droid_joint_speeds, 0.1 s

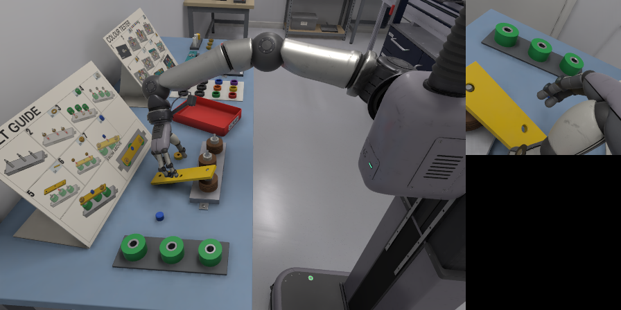R joints 101 17 38 45 -4 -77 -71, 550 -85 889, -41 2 -91, 18 98 -6, 61, tips 13 3 104, 20 76 106, 5 76 105, -8 34 56. Torso joints 743. Base. Camera 374 466 1396, 5 -77 -64, -100 -9 3

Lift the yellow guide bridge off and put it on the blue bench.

[-0.05, 0.08, -0.02, 0.25, -0.02, 0.24, -0.08, 0.25, 0.000, 0.000, 0.000, 0.000, 0.000, 0.000, 0.000, 0.000, 0.000, 0.000, 0.000, 0.000, 0.000, 0.000, 0.000, 0.00]
